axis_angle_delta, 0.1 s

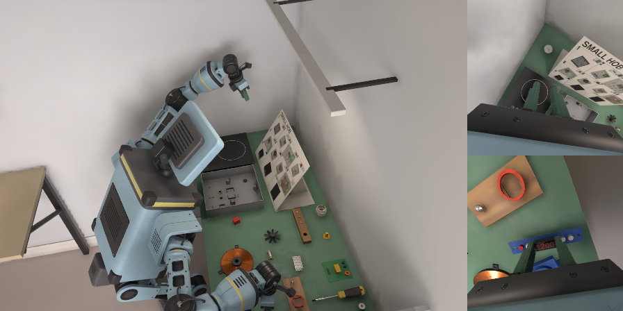R 276 -557 56, 0 0 -100, -56 -83 0, 39. L 663 270 353, 29 -1 -96, 0 -100 1, 22. Base. Camera -58 -1140 1454, 30 67 -68, 88 -47 -8

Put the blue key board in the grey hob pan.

right position: 0.0 0.0 0.8; rotation: 0.78 0.62 0.06 0.1; gripper: 0.0
left position: 0.0 0.0 0.0
base: 0.0 0.0 0.0
